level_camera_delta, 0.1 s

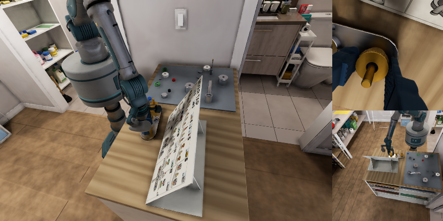R -137 568 450, 0 100 0, -18 0 -98, 43. Base. Camera 615, -6 70 71, 100 8 0

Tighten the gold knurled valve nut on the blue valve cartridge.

R498500499499519500495
